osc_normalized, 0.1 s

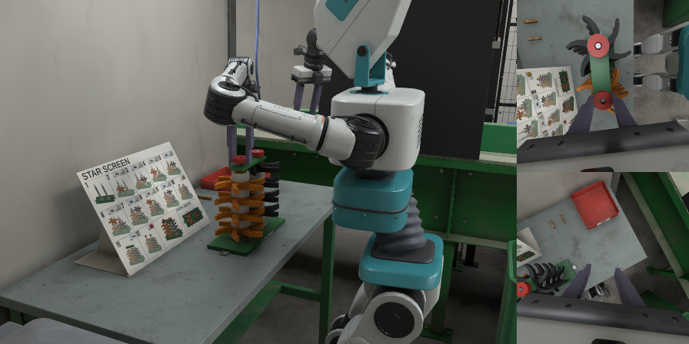R 338 -334 344, 20 -17 -96, -64 -77 0, 57. L 423 29 263, 0 0 -100, -100 0 0, 41. Base. Camera -137 1348 630, 34 -90 -27, -93 -36 1

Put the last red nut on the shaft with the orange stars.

[0.000, 0.000, 0.000, 0.000, 0.000, 0.000, 0.11, 0.002, 0.003, -0.001, 0.000, 0.000, -0.318, 0.51, 0.000, 0.000, 0.000]
